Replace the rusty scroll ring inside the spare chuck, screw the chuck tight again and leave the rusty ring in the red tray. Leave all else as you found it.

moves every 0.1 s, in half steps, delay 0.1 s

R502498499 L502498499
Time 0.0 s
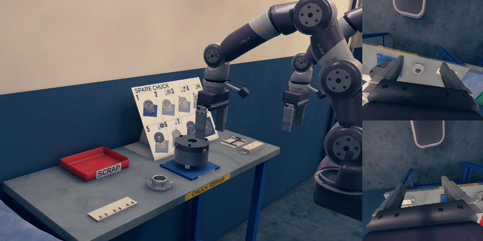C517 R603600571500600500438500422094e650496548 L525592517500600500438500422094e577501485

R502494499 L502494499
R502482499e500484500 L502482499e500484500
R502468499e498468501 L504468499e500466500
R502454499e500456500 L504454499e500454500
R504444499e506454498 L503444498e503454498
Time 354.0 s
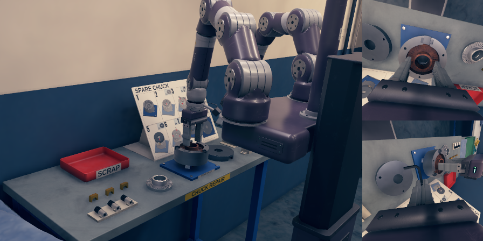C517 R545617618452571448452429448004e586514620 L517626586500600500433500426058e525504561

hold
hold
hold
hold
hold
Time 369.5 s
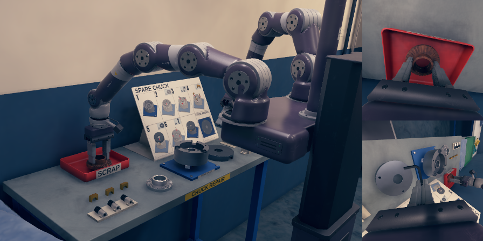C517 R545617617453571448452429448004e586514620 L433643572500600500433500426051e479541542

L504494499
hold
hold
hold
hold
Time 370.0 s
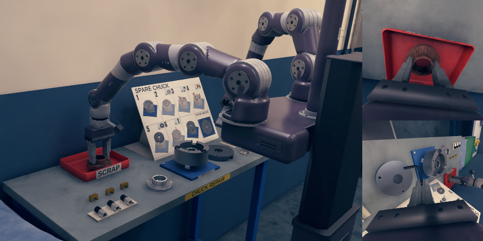C517 R545617617453571448452429448004e586514620 L434643572500600500433500426051e479541542

hold
hold
hold
hold
hold
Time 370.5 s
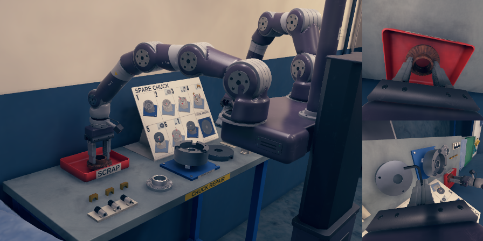C517 R545617617453571448452429448004e586514620 L434643572500600500433500426051e479541542

hold
hold
hold
hold
hold
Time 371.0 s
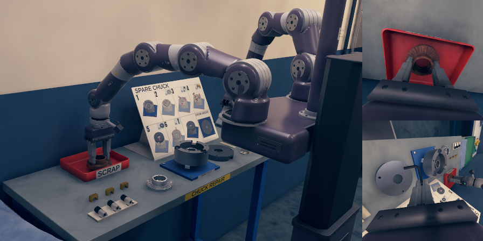C517 R545617617453571448452429448004e586514620 L434643572500600500433500426051e479541542

hold
hold
hold
hold
hold
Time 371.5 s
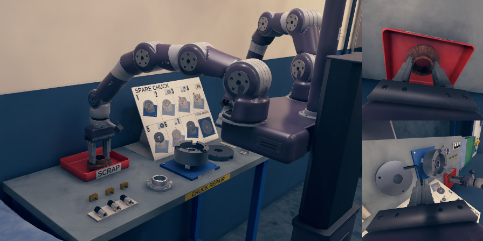C517 R545617617453571448452429448004e586514620 L434643572500600500433500426051e479541542

hold
hold
hold
hold
hold
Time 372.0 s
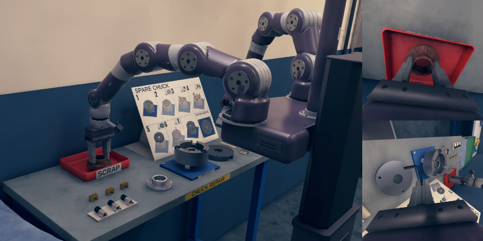C517 R545617617453571448452429448004e586514620 L434643572500600500433500426051e479541542

hold
hold
hold
hold
hold
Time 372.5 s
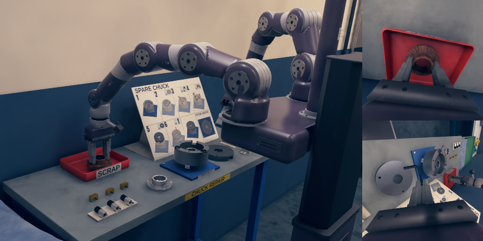C517 R545617617453571448452429448004e586514620 L434643572500600500433500426051e479541542

hold
hold
hold
hold
hold
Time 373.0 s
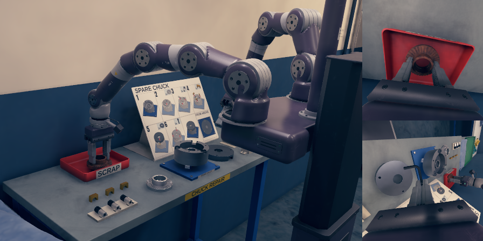C517 R545617617453571448452429448004e586514620 L434643572500600500433500426051e479541542

hold
hold
hold
hold
hold
